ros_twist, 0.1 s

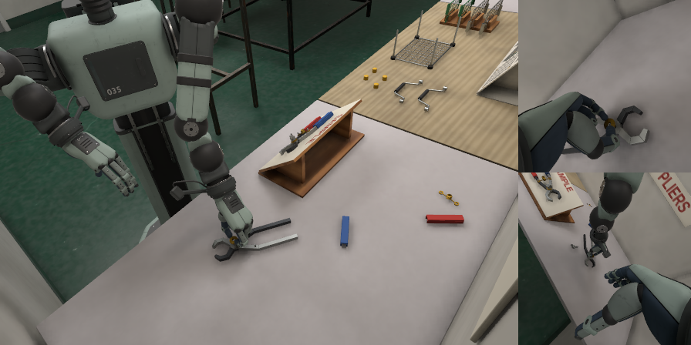R 398 -85 180, 0 0 -100, 76 64 0, 81, tips 13 -10 103, 18 89 104, 3 89 105, -11 90 102. L 548 105 24, 4 -14 -99, -94 -34 1, 7, tips 15 -24 91, 15 -50 92, 5 -37 54, -8 -35 48. Base. Camera 1021 40 675, -69 21 -69, 38 92 -11

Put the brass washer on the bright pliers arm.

right_twist: {linear: {x: 0.000, y: 0.000, z: 0.000}, angular: {x: 0.00, y: 0.00, z: 0.00}}
right_gripper: {position: 0.081}
right_thumb: {thumb_x: 0.000, thumb_y: 0.000, thumb_z: 0.000}
right_index: {index_x: 0.000, index_y: 0.000, index_z: 0.000}
right_middle: {middle_x: 0.000, middle_y: 0.000, middle_z: 0.000}
right_ring: {ring_x: 0.000, ring_y: 0.000, ring_z: 0.000}
left_twist: {linear: {x: 0.002, y: 0.008, z: -0.045}, angular: {x: 0.00, y: 0.00, z: 0.00}}
left_gripper: {position: 0.000}
left_thumb: {thumb_x: 0.000, thumb_y: 0.000, thumb_z: 0.000}
left_index: {index_x: 0.000, index_y: 0.000, index_z: 0.000}
left_middle: {middle_x: 0.000, middle_y: 0.000, middle_z: 0.000}
left_ring: {ring_x: 0.000, ring_y: 0.000, ring_z: 0.000}
cmd_vel: {linear: {x: 0.000, y: 0.000}, angular: {z: 0.00}}
